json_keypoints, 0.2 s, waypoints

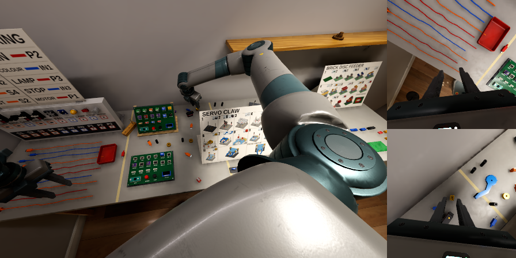R 661 -415 61, 11 -36 -93, -96 -28 0, 32. L 505 354 127, 0 0 -100, 27 -96 0, 50. Base. Head -33 54. Camera 117 -40 695, 49 -32 -81, -55 -84 0
{"right": {"points": [648.4, -371.7, 172.2, 686.2, -407.7, 61.0, 636.0, -422.2, 60.9]}, "left": {"points": [504.2, 354.1, 246.9, 513.9, 320.7, 126.8, 495.3, 388.1, 127.0]}, "base": [0.0, 0.0, 0.000], "head": [-0.577, 0.942]}

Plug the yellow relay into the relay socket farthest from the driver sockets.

{"right": {"points": [648.1, -376.8, 159.3, 686.1, -412.6, 48.1, 636.0, -427.5, 48.0]}, "left": {"points": [504.3, 354.2, 247.1, 513.9, 320.8, 127.0, 495.3, 388.2, 127.1]}, "base": [-0.2, 0.0, 0.000]}
